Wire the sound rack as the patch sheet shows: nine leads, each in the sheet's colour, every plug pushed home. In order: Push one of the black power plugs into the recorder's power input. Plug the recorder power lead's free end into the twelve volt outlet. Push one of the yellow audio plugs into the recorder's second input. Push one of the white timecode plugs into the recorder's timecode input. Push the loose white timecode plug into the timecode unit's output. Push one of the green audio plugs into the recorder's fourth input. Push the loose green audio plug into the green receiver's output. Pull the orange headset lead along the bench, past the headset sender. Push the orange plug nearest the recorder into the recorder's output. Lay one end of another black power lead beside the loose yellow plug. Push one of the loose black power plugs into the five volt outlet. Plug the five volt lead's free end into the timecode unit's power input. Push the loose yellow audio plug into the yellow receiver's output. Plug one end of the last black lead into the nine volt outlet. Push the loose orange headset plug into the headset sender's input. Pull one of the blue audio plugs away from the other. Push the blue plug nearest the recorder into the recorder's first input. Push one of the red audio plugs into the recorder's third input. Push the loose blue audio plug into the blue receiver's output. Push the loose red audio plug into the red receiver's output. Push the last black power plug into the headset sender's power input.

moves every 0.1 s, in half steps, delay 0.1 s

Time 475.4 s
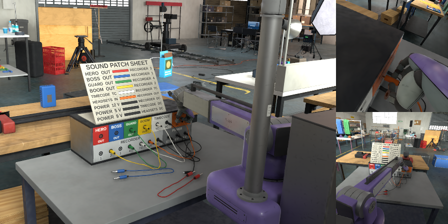C516 R521654729466592519575514565000t516537604i519557603m507532573r492528566l483530558e529604675

R492498506
R489498509
R487498510i504483488m500501498r499501498
R487498510
R488498512
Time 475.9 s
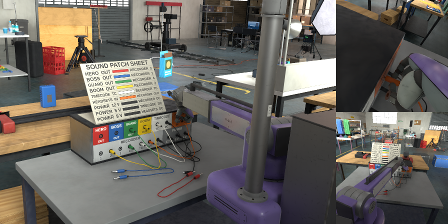C516 R520654730466592519575514565000t516537604i519557603m507532570r492529564l483531557e528604676

R489498511
hold
hold
R494498502
R496498500t504514492i503486491r500500499
R496498500t501505497i501495497
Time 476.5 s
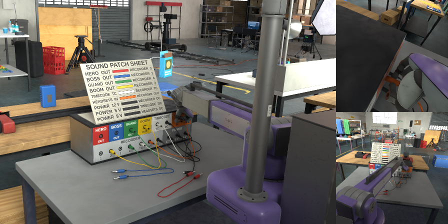C516 R519654730466592519575514565000t516537604i519557603m507533570r492529564l483531556e528604676

R496498502t499500500i500501500r499500500
R496498502t499499500r499500500
Rt500498500r500501500
Ri500499499r500500499
Rt501496501i500501500r500500499
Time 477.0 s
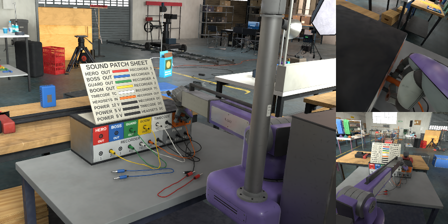C516 R519654730466592519575514565000t515535604i519560604m507533570r492529565l483531556e527604676

Rt501493500i499506501m500500504r500500503l500499504
Rt502494500i499507501m500501505l500500505
Rt502498499m500502511r500502509l500500509
Ri500501500m500501506l500501505
Rm500501504r499501506l500500506
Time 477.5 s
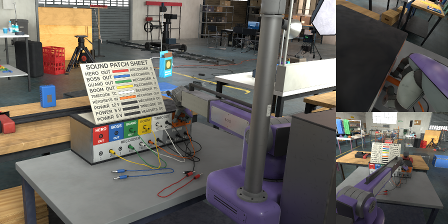C516 R518654730466592519575514565006t517529604i518567605m507534579r492530573l483531564e527604676

Rm499501506r499501503l500500504
Rr500501504l500501506
Rl500502504
Rm500502503l500501502
Rm500502503l500501501
